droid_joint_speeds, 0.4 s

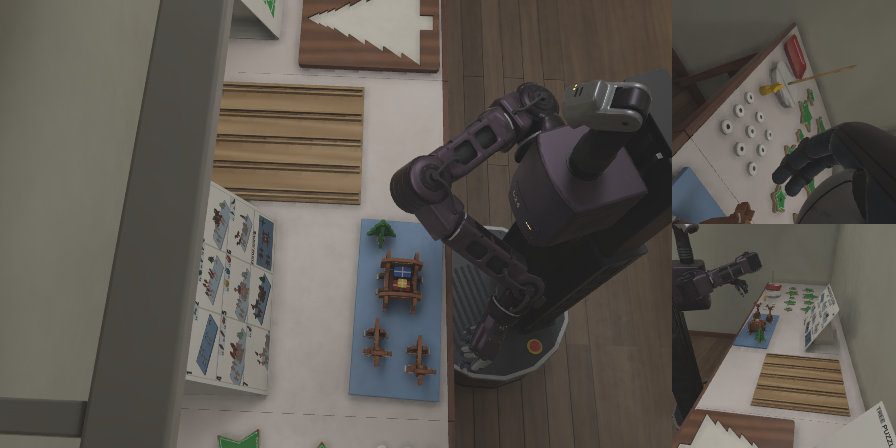R joints 106 -16 -102 119 48 -81 71, 318 215 192, 45 -16 -88, 42 91 5, 43, tips 13 11 105, 20 67 105, 5 67 106, -8 34 55, -18 33 50. Torso joints 658. Base. Camera 646 367 1485, -12 -35 -93, -95 31 0

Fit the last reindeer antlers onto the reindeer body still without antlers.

[0.29, -0.19, -0.01, 0.11, 0.15, 0.05, 0.35, 0.47, 0.000, 0.000, 0.000, 0.000, 0.000, 0.000, 0.000, 0.000, 0.000, 0.000, 0.000, 0.000, 0.000, 0.000, 0.000, -0.003, 0.000, 0.000, 0.000]
